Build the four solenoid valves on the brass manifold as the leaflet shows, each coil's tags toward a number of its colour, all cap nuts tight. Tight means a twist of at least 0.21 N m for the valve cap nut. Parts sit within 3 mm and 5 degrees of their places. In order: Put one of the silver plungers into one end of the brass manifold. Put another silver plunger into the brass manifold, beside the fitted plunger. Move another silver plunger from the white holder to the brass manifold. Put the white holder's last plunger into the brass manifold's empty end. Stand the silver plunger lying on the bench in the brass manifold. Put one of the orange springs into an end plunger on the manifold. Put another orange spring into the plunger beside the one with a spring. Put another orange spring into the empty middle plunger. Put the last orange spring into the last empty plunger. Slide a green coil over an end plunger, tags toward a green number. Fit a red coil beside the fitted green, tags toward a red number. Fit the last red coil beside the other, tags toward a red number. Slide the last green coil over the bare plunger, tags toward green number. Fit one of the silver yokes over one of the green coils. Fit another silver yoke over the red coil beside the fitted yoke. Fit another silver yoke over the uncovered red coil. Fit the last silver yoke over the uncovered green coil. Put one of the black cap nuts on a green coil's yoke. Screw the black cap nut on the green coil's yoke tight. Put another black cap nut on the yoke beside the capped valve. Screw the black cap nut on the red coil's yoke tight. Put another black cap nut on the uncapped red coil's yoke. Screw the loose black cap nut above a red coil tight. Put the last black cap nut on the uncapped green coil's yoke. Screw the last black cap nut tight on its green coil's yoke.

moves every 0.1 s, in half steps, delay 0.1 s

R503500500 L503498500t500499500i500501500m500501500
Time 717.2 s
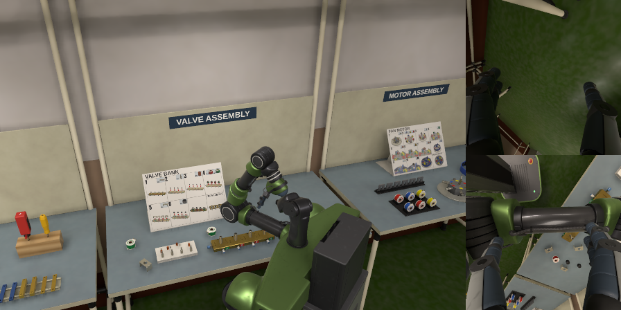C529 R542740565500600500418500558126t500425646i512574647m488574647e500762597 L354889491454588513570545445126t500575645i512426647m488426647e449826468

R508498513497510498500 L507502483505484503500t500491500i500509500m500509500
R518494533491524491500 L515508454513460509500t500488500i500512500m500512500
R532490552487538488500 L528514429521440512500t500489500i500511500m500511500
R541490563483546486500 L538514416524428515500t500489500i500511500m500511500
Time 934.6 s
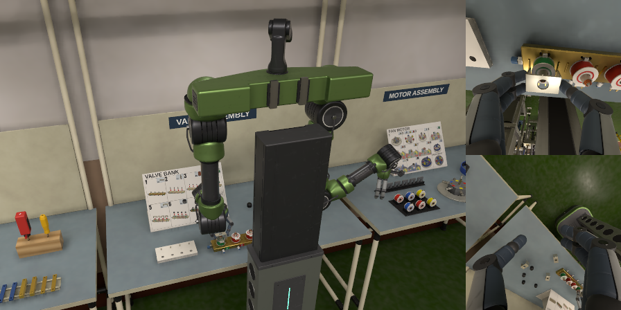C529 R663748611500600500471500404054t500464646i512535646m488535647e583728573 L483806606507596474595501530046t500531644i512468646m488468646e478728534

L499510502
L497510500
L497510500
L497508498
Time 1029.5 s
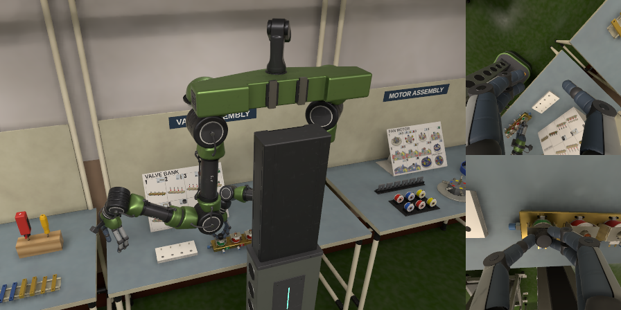C529 R482808606508600503591491540017t500481644i512515646m488516646e570727578 L388746522500600500421500561060t500539645i512462646m488462647e475728539

R504498498500528500500
R504498498502520501500
R502498497502516501500
R503498500500500500500
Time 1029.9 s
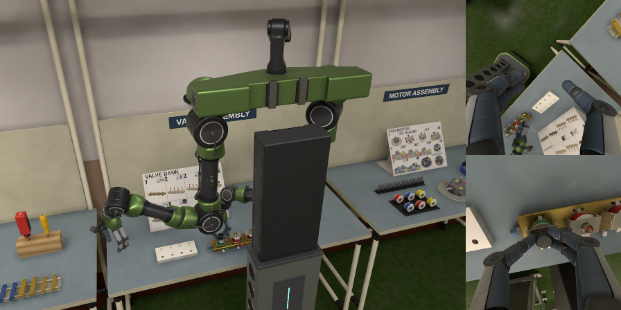C529 R482808606508600502597492522017t500481644i512514646m488516646e572728578 L388746522500600500421500561060t500539645i512462646m488462647e475728539

hold
hold
R502498497
hold
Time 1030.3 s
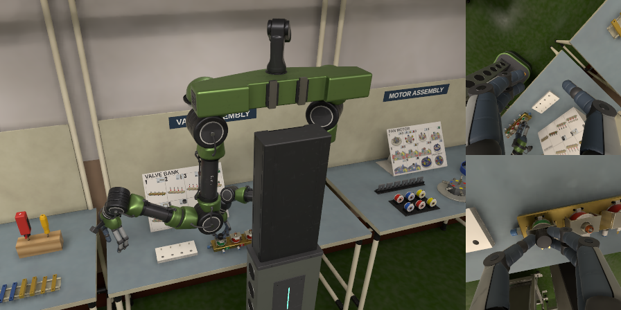C529 R482808606508600501597492523017t500481644i512514646m488517646e572728578 L388746522500600500421500561060t500539645i512462646m488462647e475728539

Rt500520492i500485494m500481492
Rt500509497i500493498m500491497
Rt500499500i500501500m500501500
Rt500498500i500502500m500502500
Rt500497500i500503500m500502500
Rt500497500i500503500m500503500
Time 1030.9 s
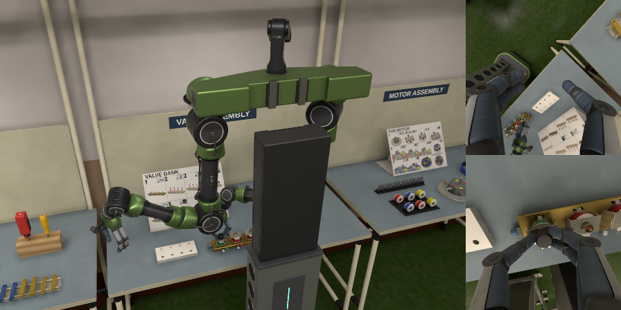C529 R482807606508600501597492522022t500479645i512517646m488519647e572728578 L388746522500600500421500561060t500539645i512462646m488462647e475728539

R503500500t500491501i500510500m500509500
Rt500493501i500512500
Rt500496500i500509500
Rt500499500i500503500
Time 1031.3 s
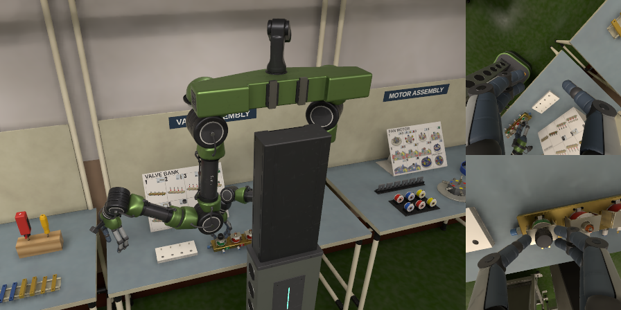C529 R482808606508600501597492522038t500471645i512527646m488527647e572728578 L388746522500600500421500561060t500539645i512462646m488462647e475728539

hold
R503494500
R503486500
R503480500
R503474500
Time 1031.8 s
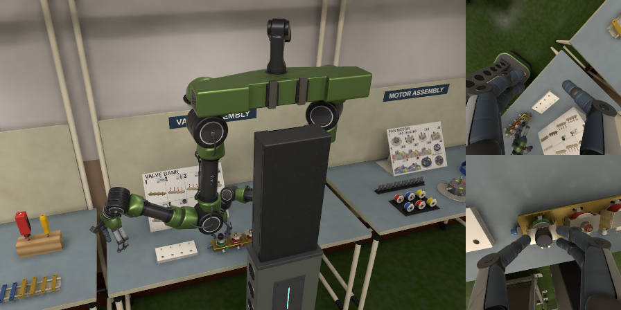C529 R482806606508600501597492522040t500471645i512528646m488528647e572728577 L388746522500600500421500561060t500539645i512462646m488462647e475728539

R511468515502502501500
R524462539502508501500
R546468573503514502500
R566480601505518503500
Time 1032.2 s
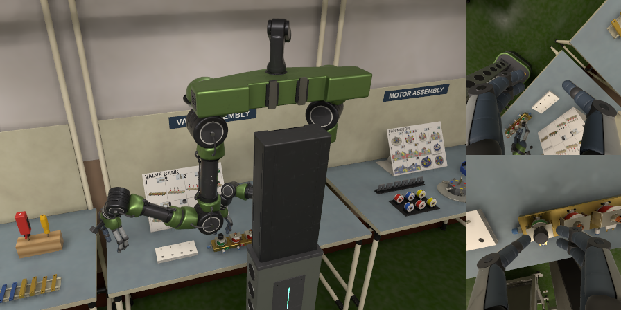C529 R483802609508600502598492521040t500471645i512528646m488528647e574728577 L388746522500600500421500561060t500539645i512462646m488462647e475728539

R577494619507522505500
R582500630508526503500
R581500634509530501500
R580498636509530501500
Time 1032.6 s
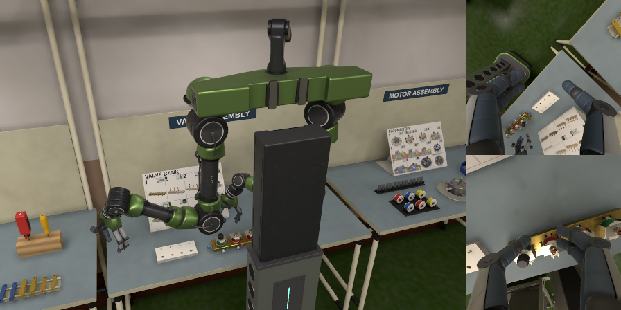C529 R495799628506600504600494508040t500471645i512528646m488528647e578728577 L388746522500600500421500561060t500539645i512462646m488462647e475728539

R580498636510532503500
R582498637510532503500
R580498636512532501500
R578498635512532501500
